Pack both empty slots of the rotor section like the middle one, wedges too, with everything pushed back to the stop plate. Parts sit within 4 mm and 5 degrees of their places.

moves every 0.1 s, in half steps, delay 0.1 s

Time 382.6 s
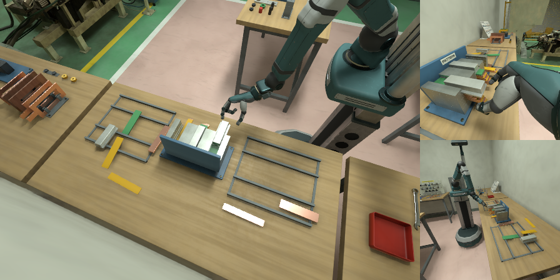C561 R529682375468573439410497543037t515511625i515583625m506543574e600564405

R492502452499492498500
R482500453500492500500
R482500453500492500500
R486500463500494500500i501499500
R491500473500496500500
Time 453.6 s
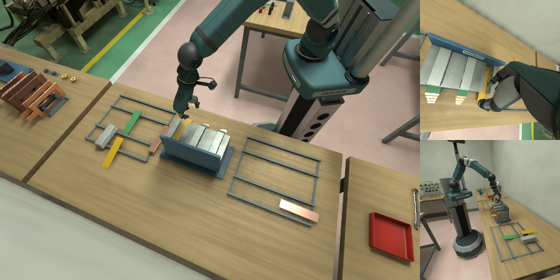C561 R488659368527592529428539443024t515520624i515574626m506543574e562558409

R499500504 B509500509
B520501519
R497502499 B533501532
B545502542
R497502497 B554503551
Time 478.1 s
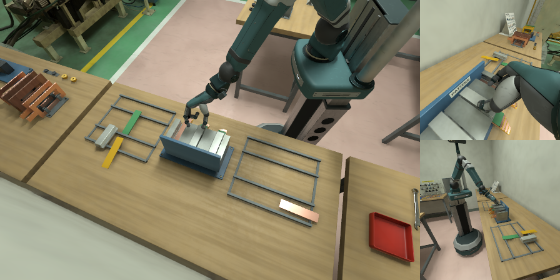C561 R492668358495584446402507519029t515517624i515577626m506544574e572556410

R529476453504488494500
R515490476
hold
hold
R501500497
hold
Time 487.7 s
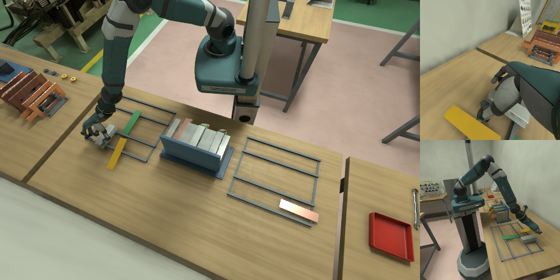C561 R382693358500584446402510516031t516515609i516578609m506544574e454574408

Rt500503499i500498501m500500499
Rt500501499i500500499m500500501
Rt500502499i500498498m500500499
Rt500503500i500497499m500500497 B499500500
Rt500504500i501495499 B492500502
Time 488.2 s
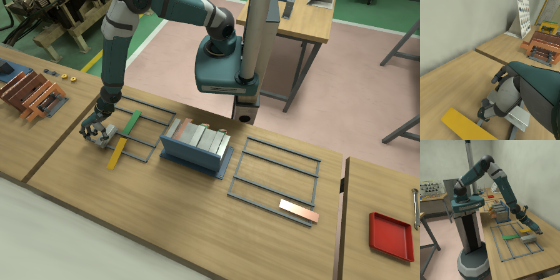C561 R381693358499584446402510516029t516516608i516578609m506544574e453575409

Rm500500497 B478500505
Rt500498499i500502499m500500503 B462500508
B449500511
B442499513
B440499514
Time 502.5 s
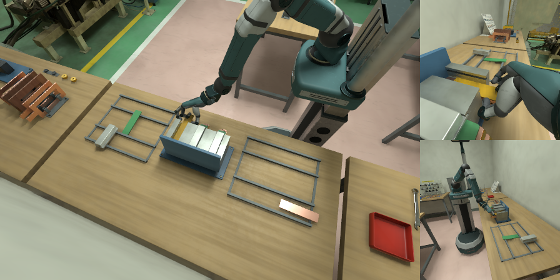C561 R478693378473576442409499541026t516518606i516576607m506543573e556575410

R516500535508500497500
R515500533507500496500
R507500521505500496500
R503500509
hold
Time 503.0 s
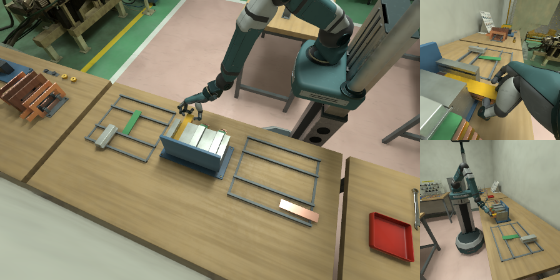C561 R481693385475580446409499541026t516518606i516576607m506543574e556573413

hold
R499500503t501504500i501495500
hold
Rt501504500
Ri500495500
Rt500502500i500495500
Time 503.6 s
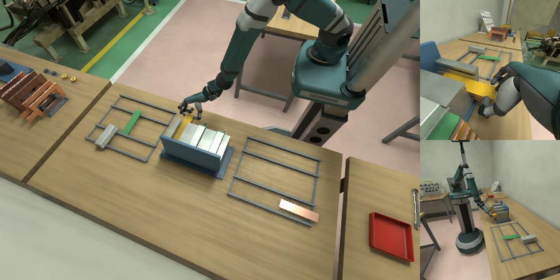C561 R481693386475580446409499541021t517522606i517571607m506543574e556573413

hold
Rt500499500i500499500
Rt500502499i500498499m500500499
R501500497t500504499i501496499m500500497
hold
Rt500504499i501495498m500500497
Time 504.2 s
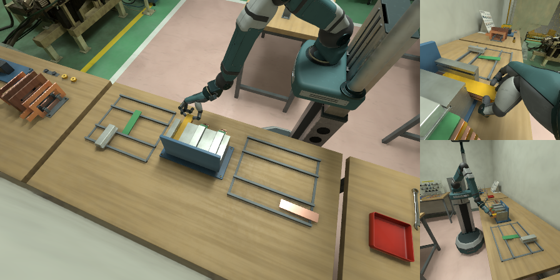C561 R481693386475580446409499541018t517523607i517568608m506544572e556573413

R498500494498500501500m500500497
R494500489m500500497
R491500480495500504500m500500497
R489500472493500504500
R489500474m500500497
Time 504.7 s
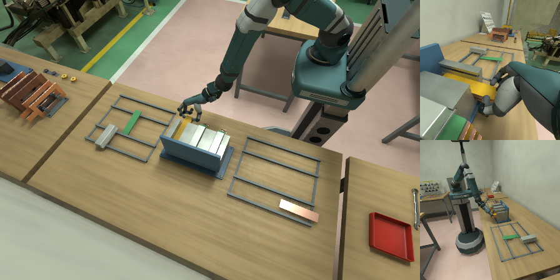C561 R480693383474579444409498541018t517523607i517568608m506544568e556573412

R491500480496500501500
R496500487496500501500m500500497
R496500493
R497500497
R499500496m500501499
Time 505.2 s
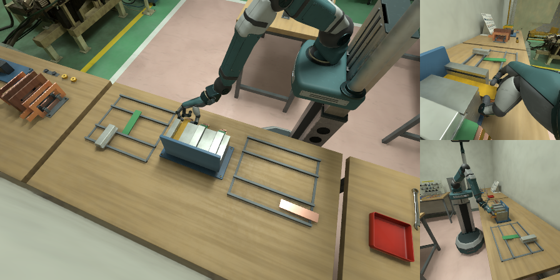C561 R478693379473577442409499541018t517523607i517569608m506544564e556575410

hold
hold
R500500500
hold
hold
hold
R500500500
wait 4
Rt500502499i500497499
R497500499t500499500i500501500
Rt500497500i500502500
Rt500495500i500505500
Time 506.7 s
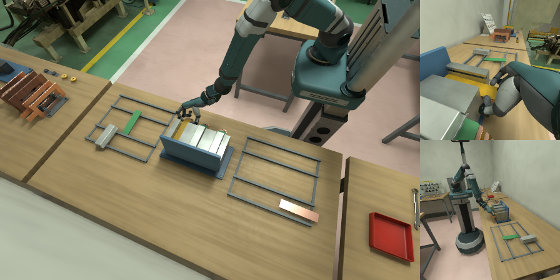C561 R478693378473577442409499541018t516523607i517569608m506545563e556575410

R501500502t499492501i499510500m500499503
Rm500500506
R501500502i499505500m500500506
Rt500499500m500500506
Rm500499505
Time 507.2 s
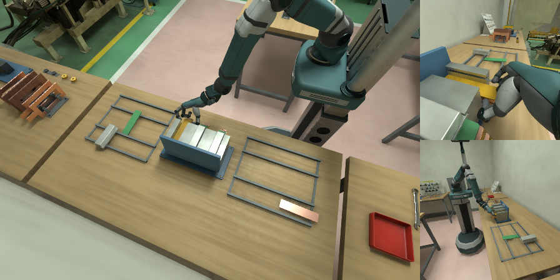C561 R478693378473577442409499541032t516515608i516579608m506544568e555575410

hold
R501498504m500500503
R507488515501502502500
R511474526503502501500
R509456520
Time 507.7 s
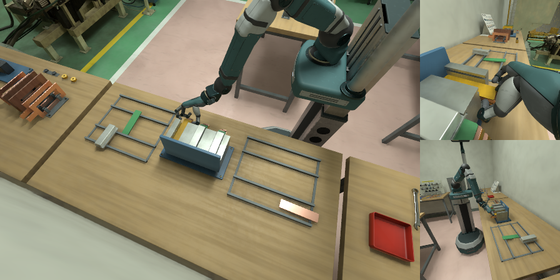C561 R478692380472577442409498541031t516515608i516579608m506543574e556574411

R504448507
R500464500
hold
hold
R500500500
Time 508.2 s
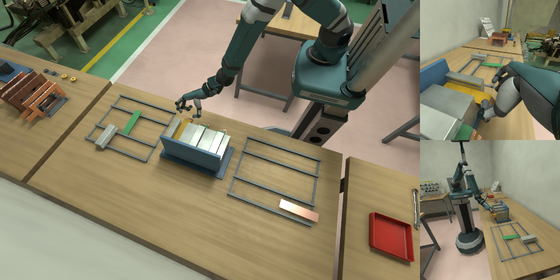C561 R480684382472577443409498542031t516515608i516579608m506544574e560567413

hold
Rt501499504i500503506m500500504
Rt503492512i501512514m499505522
Rt500483515i502521515m498528543
Rt497477511i504522509m497551544
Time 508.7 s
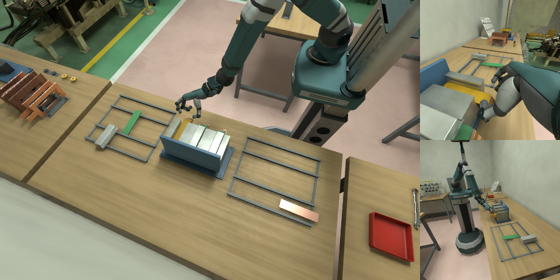C561 R480684382472577443409498542036t517513612i516584615m507543581e560567413

Rt499482505i505513503m497552528
Rt500489500m501533509
Rt500496499i502500500m501519500
hold
Rt499499500i500501500
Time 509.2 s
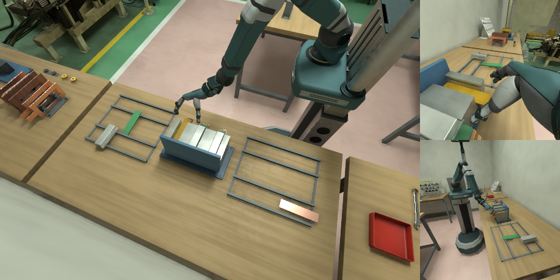C561 R480684382472577443409498542096t516489623i521605624m504600626e560567413

Rm500502500
hold
hold
hold
hold
R504476492502496499500t500505501i500492501m500494500
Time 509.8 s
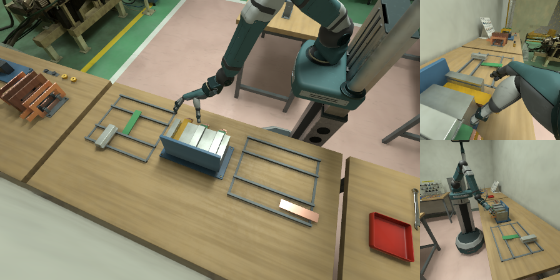C561 R480684382472577443409498542096t515488623i521606624m504606625e560567413

R508454480506492500500t500512501i500484501m500488500
R520446458513482500500t500515501m500488500
R529456436516474499500t500513500i500488500m500488500
R534468425520470498500t500512500i500488500m500488500
R537478422521468499500t500513500i500487500m500488500
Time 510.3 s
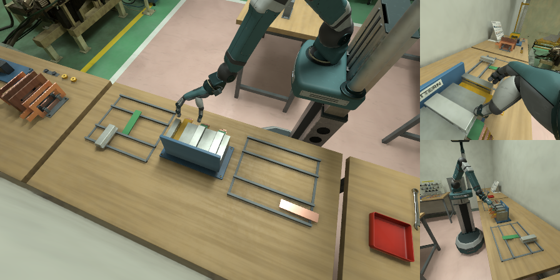C561 R484674373480583447404495528071t515504624i521588625m504591625e567560411

R540480424521468499500t500513500i500488500m500488500
R543482425519468500500t500511500i500495500m500488500
R543482427520468502500t500503500i500496500m500495500
R546484430520466502500t500502500m500495500
R547482432520466502500t500499500m500499500
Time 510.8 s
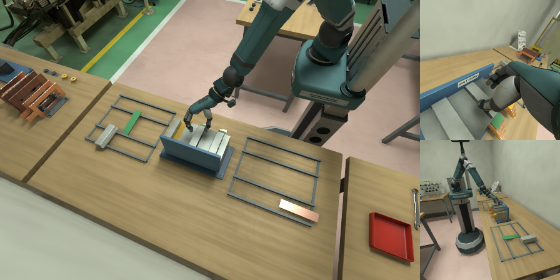C561 R495670355493591459400492499042t515518624i521574625m504576625e574556405

R549482431520468502500t500508499i500495499m500496499
R551484432518468503500t500503500i500498500m500499500
R551484437518468503500t500509499i500495499m500497499
R546484447513472502500t500498500i500503500m500501500
R537488458511478501500
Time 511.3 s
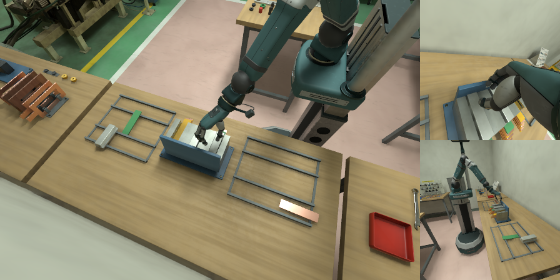C561 R507665339500597474405492469032t515524624i521570625m504572625e581553400

R522494476506488500500
R510498491i500501501
hold
hold
hold
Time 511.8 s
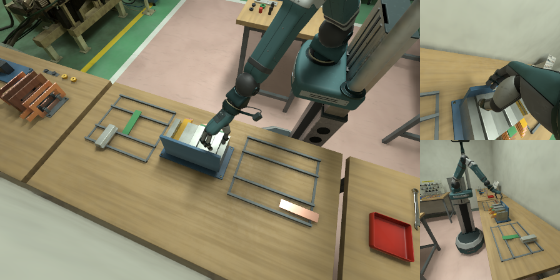C561 R511664335502598478408493462038t515521624i521573626m504574625e584552398

hold
B499500504
B494500516
B488500533
R505498496 B482499550
B478499562
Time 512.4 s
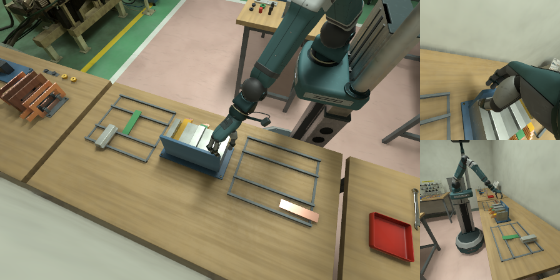C561 R520665327504598478410494456038t515521624i521573626m504574625e587552395

R502500499 B476498569
R500500500 B476498569
B477499565
B480499555
B485499542
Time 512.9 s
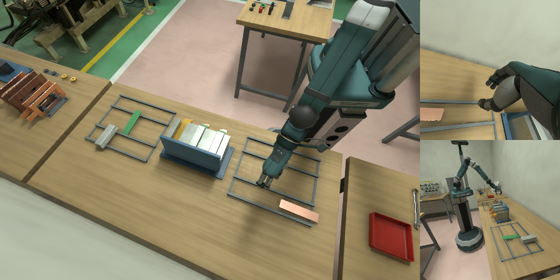C561 R558665298509598480423493436038t515521624i521573626m504574625e607552380

R497500503 B491500525
hold
R496500501
R498500501
hold
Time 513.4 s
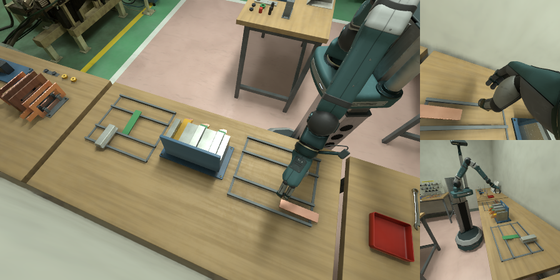C561 R568665292510598480427493432038t515521624i521573626m504574625e615552376

hold
R513520494503494501500
R527544487506486504500
R544568481508480506500
R554580478511476507500
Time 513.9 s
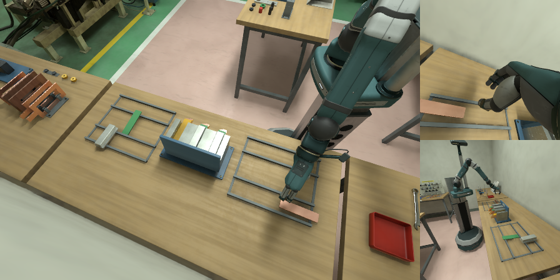C561 R572670291509598484432494427038t515521624i521573626m504574625e614554374

R560588478511472509500
R560588478509472510500
R559584480509474508500
R553574482509476508500
R539554489506482504500
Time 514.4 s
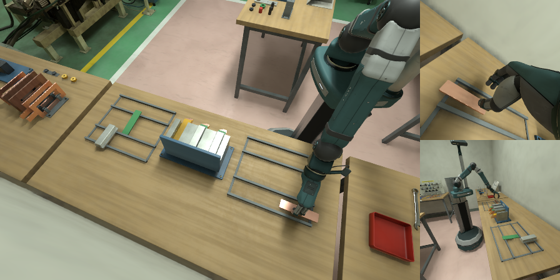C561 R586692286504600495451497413038t515521624i521573626m504574625e615566361

R525532492503490503500
R513516496
R506508500500498500500
hold
hold
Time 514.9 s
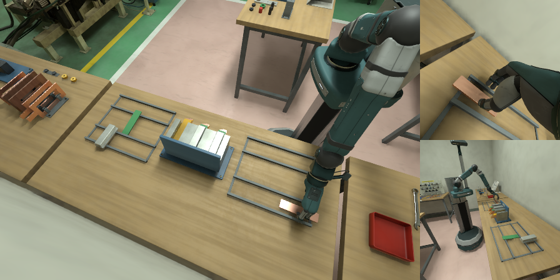C561 R591699285503600497458499409038t515521624i521573626m504574625e616572356

hold
R502520499
R503538501
R501542502
R500532500
R500524500
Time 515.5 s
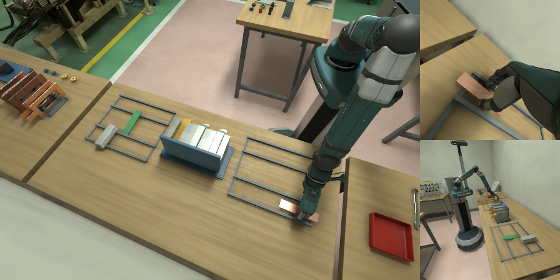C561 R591705284503600497457499409038t515521624i521573626m504574625e615576354

R500516500
hold
R501508502500500500500m500502502
hold
Rm499503502
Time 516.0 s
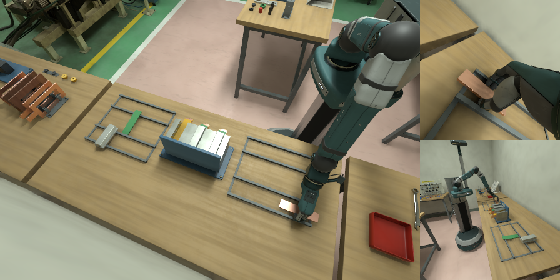C561 R591708284502600496458498409036t515521624i521573626m504571624e615578352

Rt500504501i500494500
Rm500502501
Ri500496500
R500506500502500499500t500501499i500497499m500501500
Rt500505498i500495498m500500501
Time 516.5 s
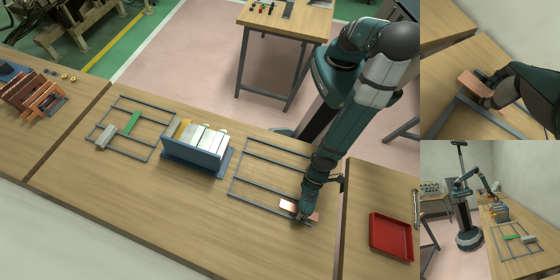C561 R591708284502600496458497409032t516523625i521570626m504570624e614578352

Rt500506499i500495499
Rt500506499m500501501
hold
Rm500501500
hold
hold
R503504501
R503504503t500505499
R503506503t500504499
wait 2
Rt501511498i499491498m500498500
Rt502521495i499485496m500495499
Rt503531490i499479493m500491498
R501504504i499479493
R501496502t503530489i499478492m500491497
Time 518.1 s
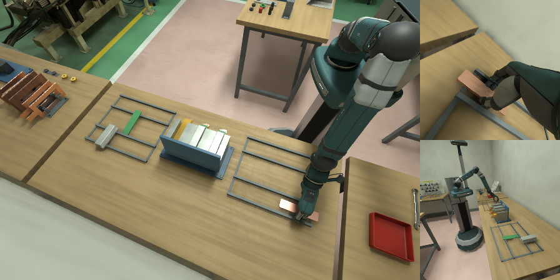C561 R591708285502600496458497409029t515525624i521569626m504569624e614578352

R501488502i499478493m500491497
R501482502t502521492i500486495m500494498
R500474500
R500468500t503523491i500484494
R501470502
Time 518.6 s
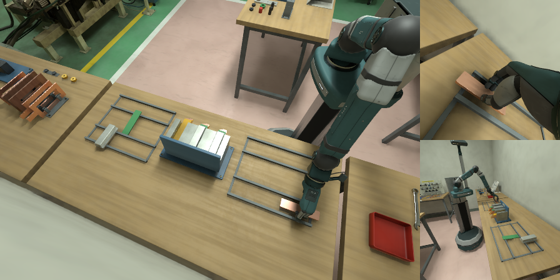C561 R591704285502600497458498409019t515532623i521563624m504568624e615575354

R500480500
hold
hold
hold
R494496487
R487496473
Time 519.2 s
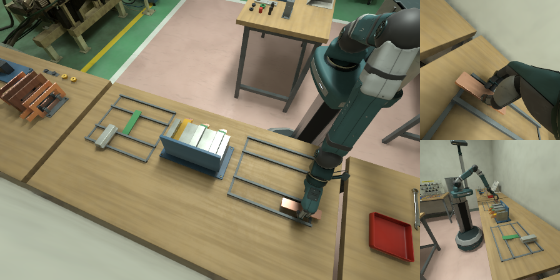C561 R591701285502600497458498409019t515531623i521563624m504568624e616573355

R480496460
R479496456
R479496454
R480496454500502500500
R478498453
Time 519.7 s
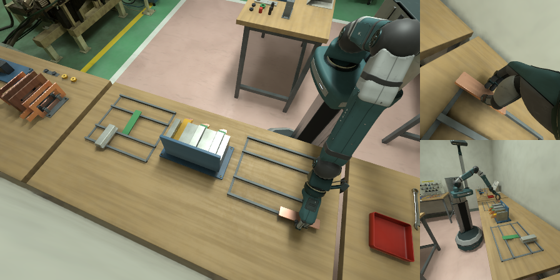C561 R587701275502600497458498409019t515531623i521563624m504568624e614578353

R478496453498502501500
R479498454
R481500456
R483512461
R486524469
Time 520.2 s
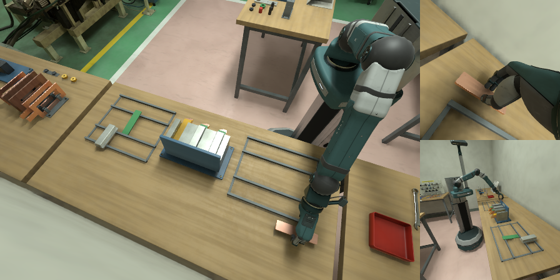C561 R581701263503600497457498410019t515531623i521563625m504568624e613586349

R491530484
R496526495
R500514500
hold
hold
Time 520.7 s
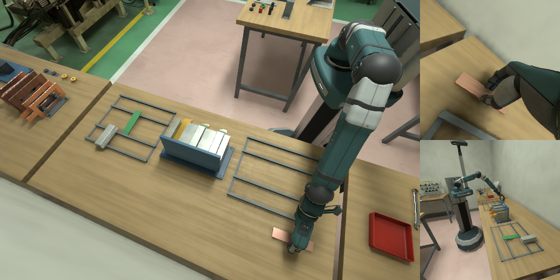C561 R579707259503600497457498410019t515531623i521563625m504568624e612594346

R501504502t503521492i499486495m500494498
Rt501507498i500497499m500500499
Rt500492501i500509501m500507501
Rt500486501i500513501m500509501
Rt500483501i500515501
Rt500483501i500509500
Rt500494500i500502500
